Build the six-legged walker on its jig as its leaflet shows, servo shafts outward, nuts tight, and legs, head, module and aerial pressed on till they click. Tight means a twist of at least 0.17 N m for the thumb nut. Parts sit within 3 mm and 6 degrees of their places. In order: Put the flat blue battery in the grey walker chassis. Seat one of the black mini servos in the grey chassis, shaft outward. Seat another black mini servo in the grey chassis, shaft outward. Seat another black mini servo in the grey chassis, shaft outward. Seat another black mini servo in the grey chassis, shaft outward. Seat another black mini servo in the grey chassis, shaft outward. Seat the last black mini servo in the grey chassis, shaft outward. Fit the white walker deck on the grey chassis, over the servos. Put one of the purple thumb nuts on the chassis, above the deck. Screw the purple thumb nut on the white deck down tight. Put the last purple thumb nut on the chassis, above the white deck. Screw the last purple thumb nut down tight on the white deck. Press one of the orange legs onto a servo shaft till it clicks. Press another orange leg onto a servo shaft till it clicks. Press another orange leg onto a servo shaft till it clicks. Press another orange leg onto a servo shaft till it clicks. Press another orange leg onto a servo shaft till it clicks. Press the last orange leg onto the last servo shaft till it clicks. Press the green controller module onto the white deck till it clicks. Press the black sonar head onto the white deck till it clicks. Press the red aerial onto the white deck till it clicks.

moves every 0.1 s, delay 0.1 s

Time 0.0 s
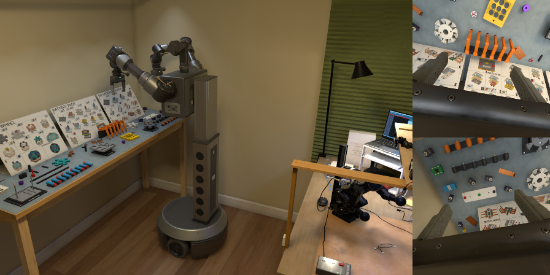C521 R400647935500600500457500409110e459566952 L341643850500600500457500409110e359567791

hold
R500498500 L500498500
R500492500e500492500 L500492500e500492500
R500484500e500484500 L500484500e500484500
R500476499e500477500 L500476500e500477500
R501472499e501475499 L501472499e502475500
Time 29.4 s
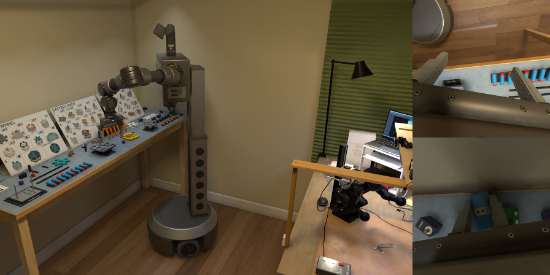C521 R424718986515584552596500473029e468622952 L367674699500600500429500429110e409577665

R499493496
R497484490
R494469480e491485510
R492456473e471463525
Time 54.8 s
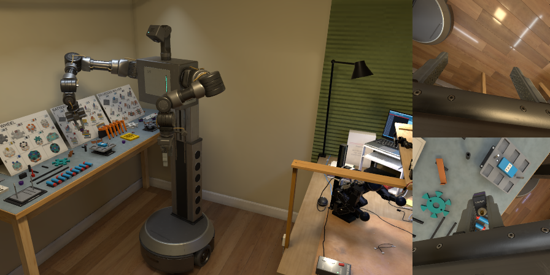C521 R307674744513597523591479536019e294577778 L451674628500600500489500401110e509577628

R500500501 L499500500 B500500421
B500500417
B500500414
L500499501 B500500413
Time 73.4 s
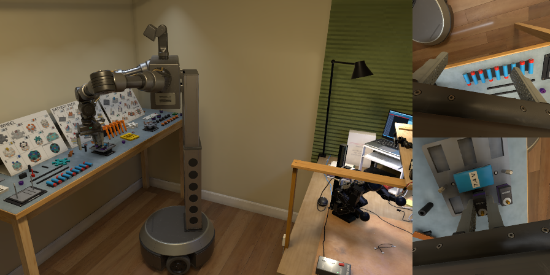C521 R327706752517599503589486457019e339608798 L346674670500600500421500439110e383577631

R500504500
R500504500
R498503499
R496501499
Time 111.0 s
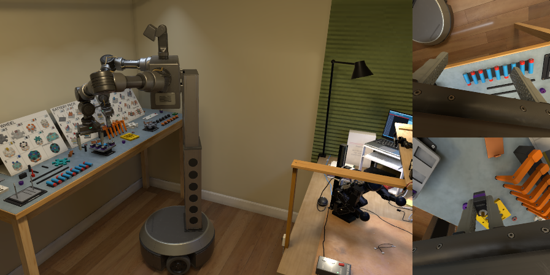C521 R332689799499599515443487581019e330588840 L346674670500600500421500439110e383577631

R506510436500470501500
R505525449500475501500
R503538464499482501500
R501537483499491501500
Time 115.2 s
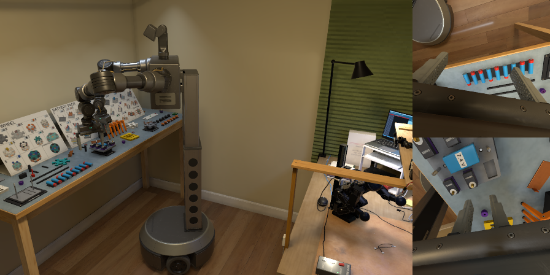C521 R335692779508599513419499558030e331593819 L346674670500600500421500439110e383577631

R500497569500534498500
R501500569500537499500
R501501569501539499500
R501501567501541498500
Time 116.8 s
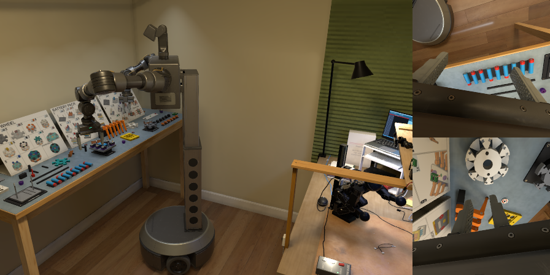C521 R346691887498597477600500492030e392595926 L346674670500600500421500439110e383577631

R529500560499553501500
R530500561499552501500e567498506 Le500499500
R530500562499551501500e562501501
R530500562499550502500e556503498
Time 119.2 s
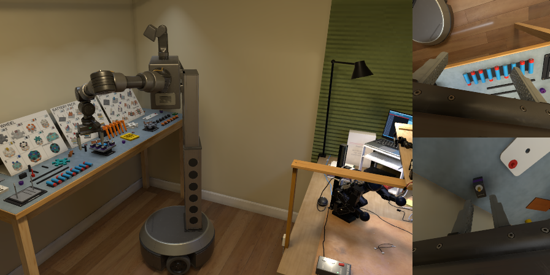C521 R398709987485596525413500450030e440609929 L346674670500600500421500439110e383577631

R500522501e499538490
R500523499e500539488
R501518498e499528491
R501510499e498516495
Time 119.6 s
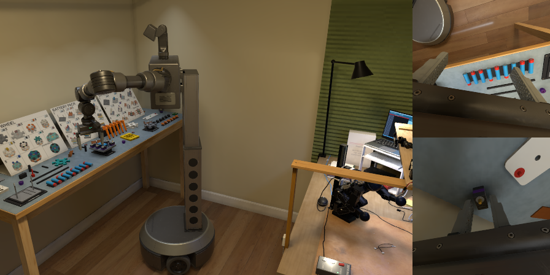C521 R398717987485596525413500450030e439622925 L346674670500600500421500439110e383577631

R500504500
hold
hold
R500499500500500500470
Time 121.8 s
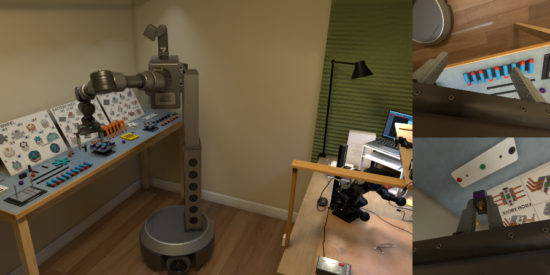C521 R377688951478595521438503422019e450612926 L346674670500600500421500439110e383577631

R463500436501480500500
R463501436500479500500
R463500436500478500500
R463500437501478500500e445470511
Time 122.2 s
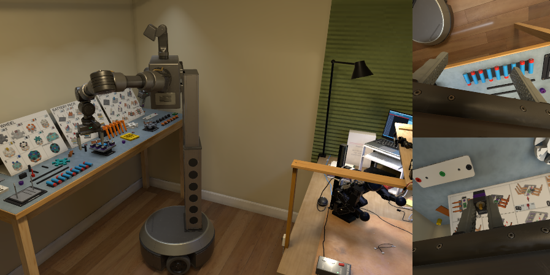C521 R364688929473595517459505409019e440608928 L346674670500600500421500439110e383577631

R464499437501478501500e436463507
R464500435501477500500e430471500
R465500434500477500500e432483494
R466500434500477501500e433492488 Le500500500
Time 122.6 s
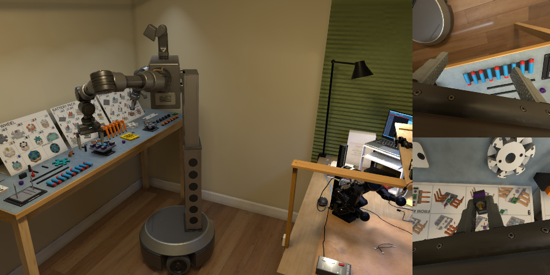C521 R350688904469594510488507401019e416596931 L346674670500600500421500439110e383577631

R470501433500477501500
R473501433501477501500
R475499432501477502500
R479499431501478501500
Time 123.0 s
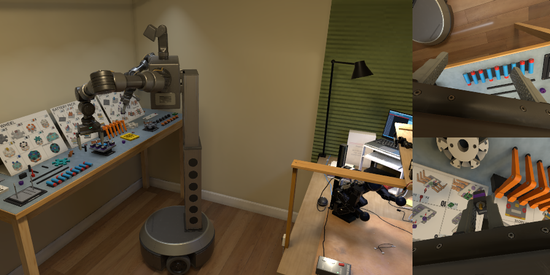C521 R336689873466594500524509403019e382594921 L346674670500600500421500439110e383577631

R482499430501478501500
R486499429500479501500e443500458
R490499429500479502500e448501454
R493499429500480502500e450500450
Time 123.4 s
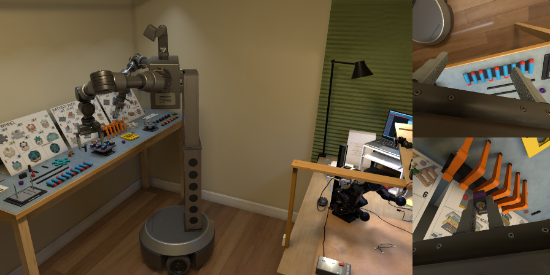C521 R329688845466593490552510415019e358594904 L346674670500600500421500439110e383577631

R495500429500481501500
R496500429500482501500
R496499429500482501500
R497499429500483501500e469501438
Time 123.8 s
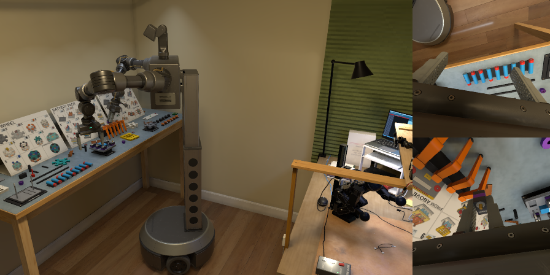C521 R327688819467593482570512430019e344595887 L346674670500600500421500439110e383577631

R496499428500485502500e472501436
R496503430500486502500e479505437
R497510432500487501500e485512440
R498525447500490501500e492523454
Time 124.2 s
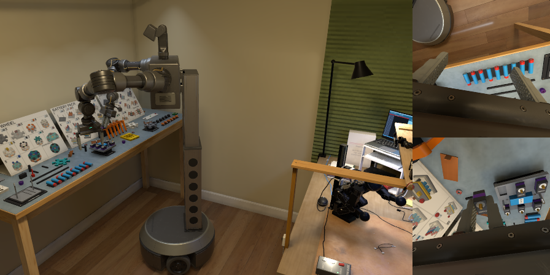C521 R325689790470592476584513447019e333597861 L346674670500600500421500439110e383577631

R499538463499493501500e499533468
R499537484499496501500
R499528496
R499514502
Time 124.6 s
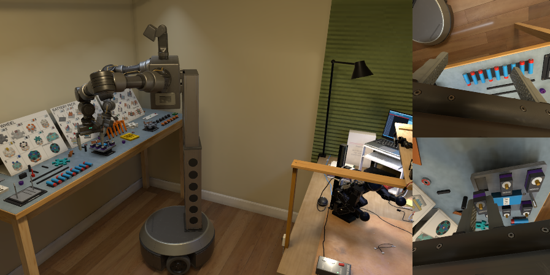C521 R324703773472592472589514457019e332609846 L346674670500600500421500439110e383577631

hold
hold
hold
hold
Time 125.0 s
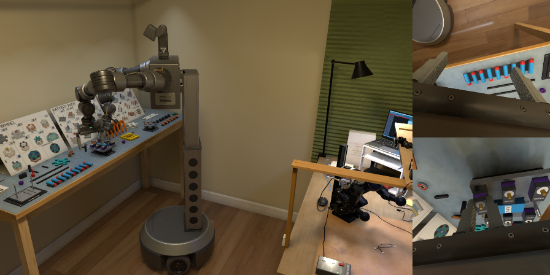C521 R324705773472592472589514457019e332611847 L346674670500600500421500439110e383577631

R501500501
R501501502
R501502501
R501503501
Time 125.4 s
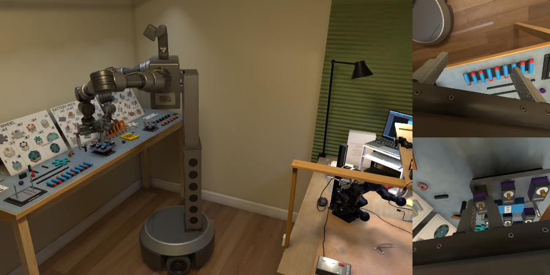C521 R325705774472592472589514457019e332611847 L346674670500600500421500439110e383577631

R501503500
R501504500
R502503501
R504502502500500499500
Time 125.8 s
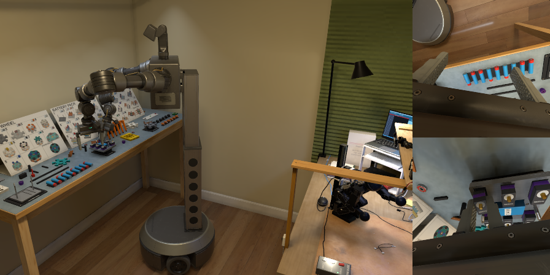C521 R325706774472592472589514457019e332612847 L346674670500600500421500439110e383577631

R504502502501500497500
R502503501501500495500
R500504499501500492500
R499504499501500490500
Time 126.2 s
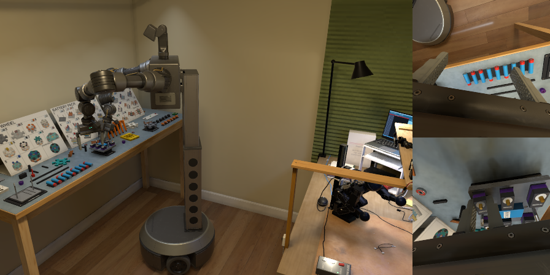C521 R326707774475593473590512457019e332612847 L346674670500600500421500439110e383577631

R499504499501500490500
R499502499500500493500
hold
hold
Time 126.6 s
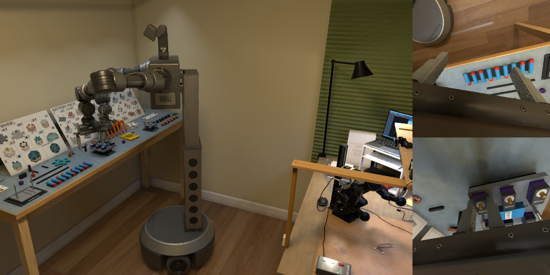C521 R325708774487596474590500457019e332612846 L346674670500600500421500439110e383577631

R500500500
hold
hold
hold
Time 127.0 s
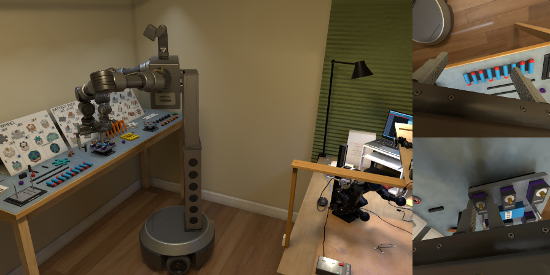C521 R325708774488596474590500457019e332612847 L346674670500600500421500439110e383577631

R500500500500500500511
hold
R500501500
hold
R500501500
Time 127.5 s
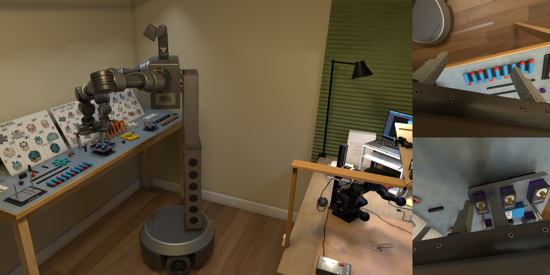C521 R325709774488596474590500457030e332612846 L346674670500600500421500439110e383577631

hold
hold
R500499500
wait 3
R500491500500500500512
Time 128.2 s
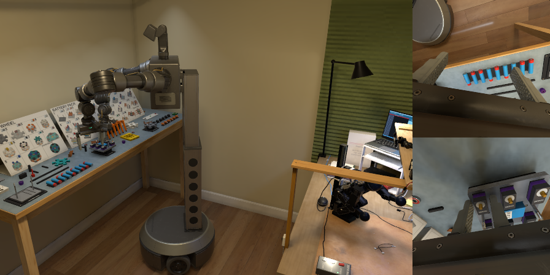C521 R325709774488596474590500457030e332612846 L346674670500600500421500439110e383577631

R500480502
R500464509
R502456520501500500500
R503462540502500499500e503468536
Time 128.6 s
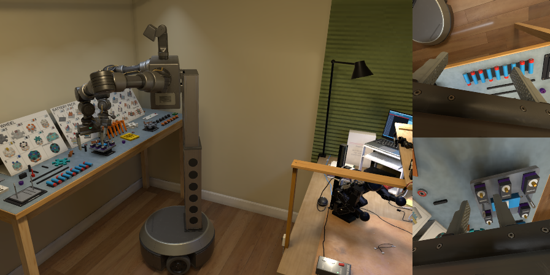C521 R325699776488596474590500457042e332607849 L346674670500600500421500439110e383577631

R505477559e510474554
R505492570502500499500
R506499573502500498500
R506500573503500498500
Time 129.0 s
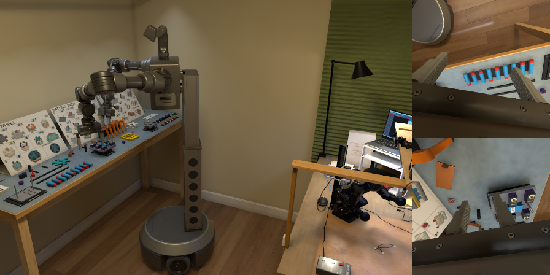C521 R327690804489597477590500457042e338596875 L346674670500600500421500439110e383577631

R506501572503500498500e532492558
R507501572504500498500
R508501571
R510502571503500499500
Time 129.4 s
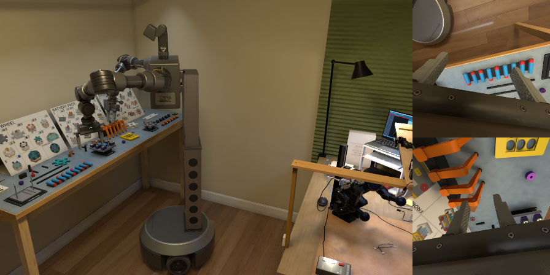C521 R329690829491598480590500457042e348594893 L346674670500600500421500439110e383577631

R511501572504500498500
R514501570504500498500e543494537
R517500569504500498500e546494535
R521500568504500499500e550497533
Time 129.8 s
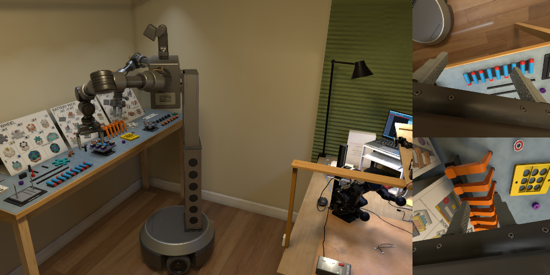C521 R335691862493599485590500457042e371592915 L346674670500600500421500439110e383577631

R524500568504500498500
R526500567504500498500
R528501567504500498500
R530501565504501499500
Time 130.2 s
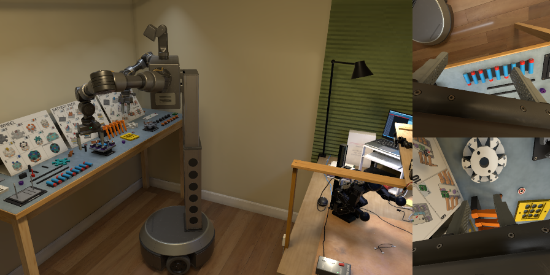C521 R344691886496599490590500457042e387592924 L346674670500600500421500439110e383577631

R532500564504501499500
R533499564504500498500
R532500564504500498500
R532500564
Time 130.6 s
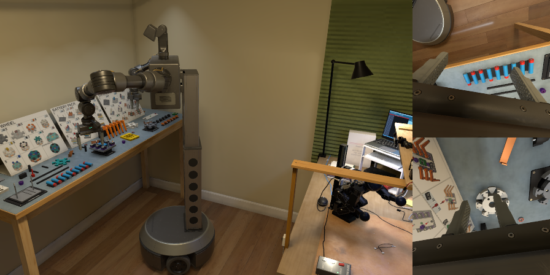C521 R359691916498600495590500457042e413595931 L346674670500600500421500439110e383577631

R532501564503500499500e535506502
R532504564503500499500e528506501
R530511561503500499500e517505500
R524526549503500499500
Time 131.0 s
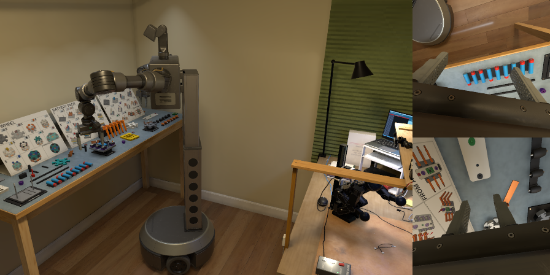C521 R370692938499600497590500457042e424597931 L346674670500600500421500439110e383577631

R515539534503500499500
R507538517e477495500
R501528506
R499514499
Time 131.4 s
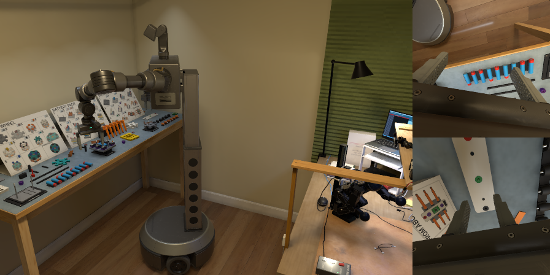C521 R376706950500600499590499457042e420596931 L346674670500600500421500439110e383577631

hold
hold
R500500500
R500501500500500500526
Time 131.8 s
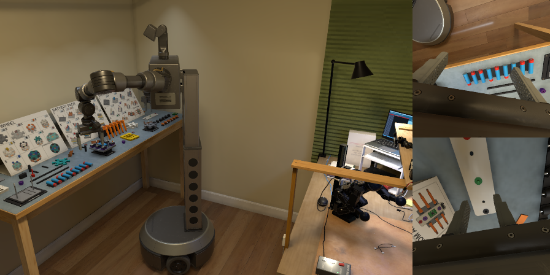C521 R376708950500600500590500457042e417596931 L346674670500600500421500439110e383577631

R499504500
R500507500
R500514500
R501520501
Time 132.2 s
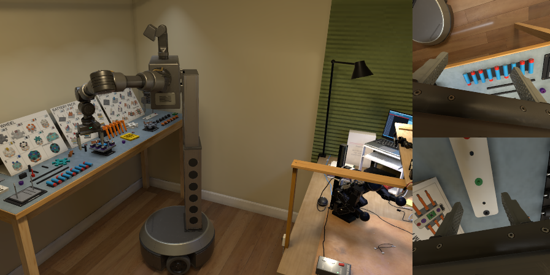C521 R376710950500600500590500457068e416596931 L346674670500600500421500439110e383577631

R501523500
R500523500
R500517500
R500511500e493507497
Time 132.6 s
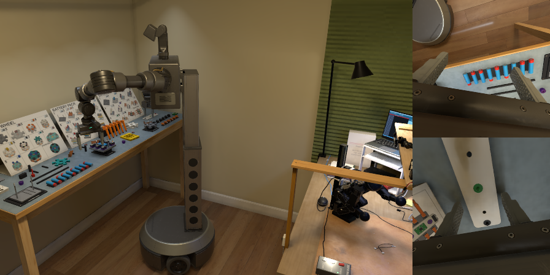C521 R376719950500600500590500457068e408598930 L346674670500600500421500439110e383577631

Re499505499
R501501500
hold
R500500500
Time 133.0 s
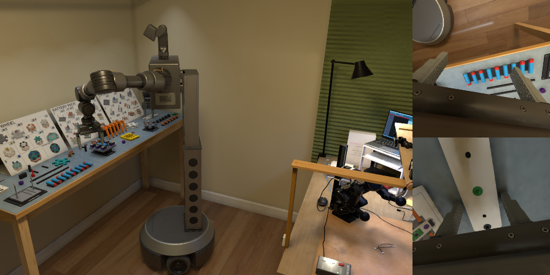C521 R376721950500600500590500457068e406600929 L346674670500600500421500439110e383577631

R500500500500500500460
R500500500500500500460
R500500500500500500460
R500500500500500500460
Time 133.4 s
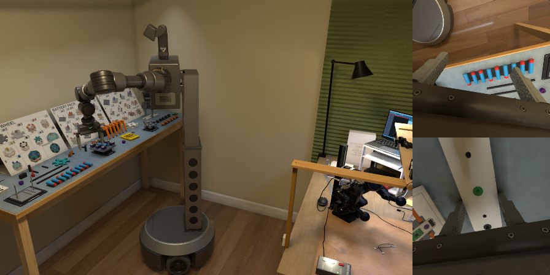C521 R376721950500600500590500457057e406600929 L346674670500600500421500439110e383577631

R500500500500500500490
R500500500500500500490
R500500500500500500490
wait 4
R500492499
R500480500
R501462500
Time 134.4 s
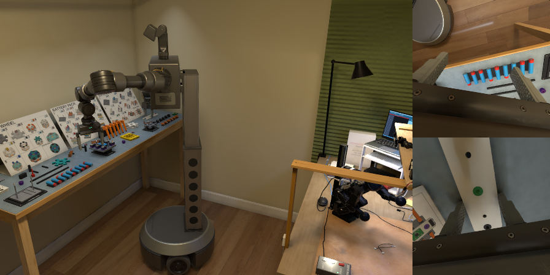C521 R376720950500600500590500457057e407600929 L346674670500600500421500439110e383577631

R499447498500498500500
R495440488500495500500e534481503 Le500501500
R489445476500492500500e524485502
R480462459500489499500e508493499
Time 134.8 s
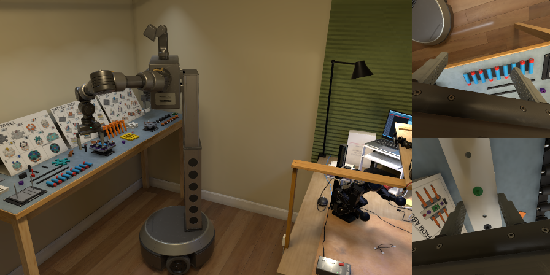C521 R375698948499600500592501461057e423591931 L346674670500600500421500439110e383577631

R472481445499488499500
R468494437499486499500
R468499436499486500500
R470500436500485500500
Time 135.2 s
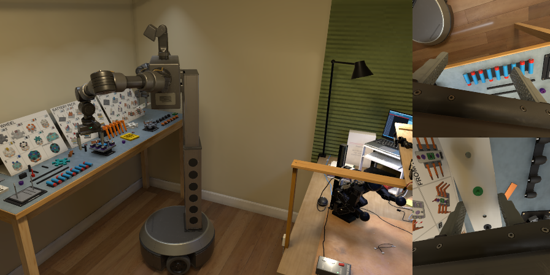C521 R364691926500600500597500478057e415593931 L346674670500600500421500439110e383577631

R470500436500484500500
R470500436500483500500
R469500437499484500500e445509485
R469500436499483500500
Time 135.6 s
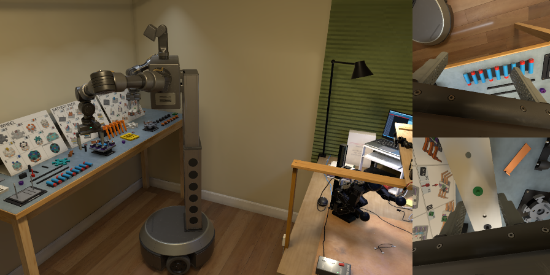C521 R352691900500600501600500500057e396597927 L346674670500600500421500439110e383577631

R469499436500482500500
R473500436500482499500
R475499434500482500500e441506465
R479499433499481500500e442497460
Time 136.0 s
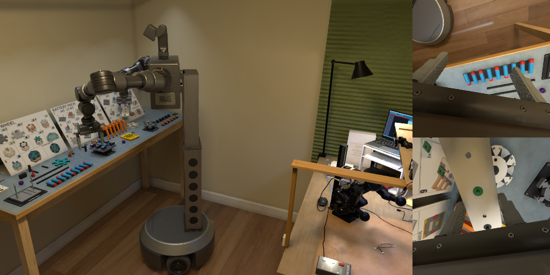C521 R341691877500600500598500522057e378599919 L346674670500600500421500439110e383577631

R482498432500481500500e443493455
R486498431500482500500e445490449
R491498431500482500500e450491445
R494498431500482500500e456496443
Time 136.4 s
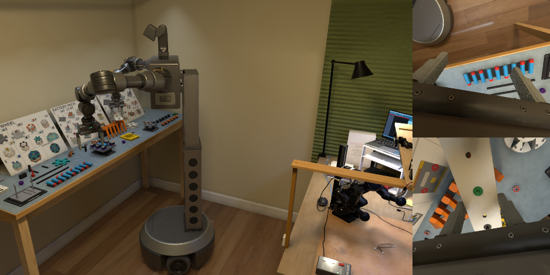C521 R333690846500600500587500549057e350596895 L346674670500600500421500439110e383577631

R498498431499483500500e461495439
R501498430499483500500e465492435
R503497430500483501500e470493432
R504497431500484500500e476499431
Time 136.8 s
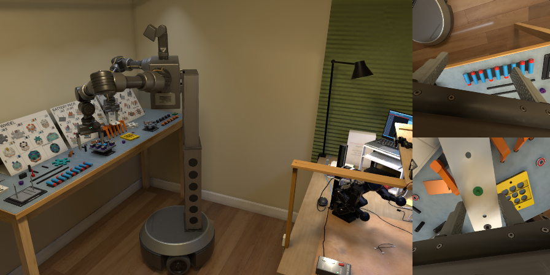C521 R332690821500600500575500567057e338595875 L346674670500600500421500439110e383577631

R504498430500485500500e482500431
R504498430499486500500
R504497430499487500500
R504498431499488500500
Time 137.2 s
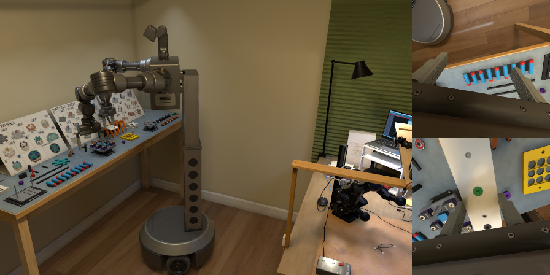C521 R334689793500600500558499581057e330594847 L346674670500600500421500439110e383578631

R504501432500489501500
R504512438500491501500
R503522448500494501500
R502526469
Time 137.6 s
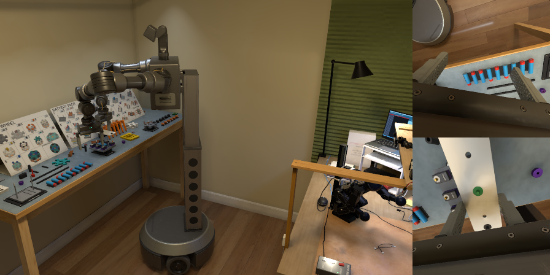C521 R336690766500600501545499589057e331597820 L346674670500600500421500439110e383578631

R500522489
R499513501499500500500
hold
R500500502
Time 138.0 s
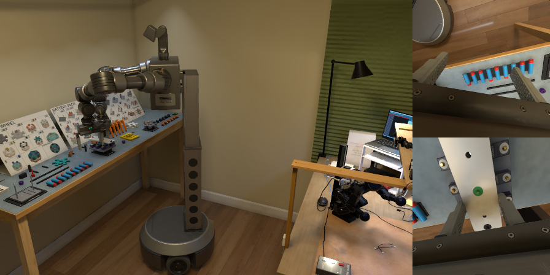C521 R336699757500600500543500590057e334603812 L346674670500600500421500439110e383578631

hold
hold
R500502501
R500504502e501500497
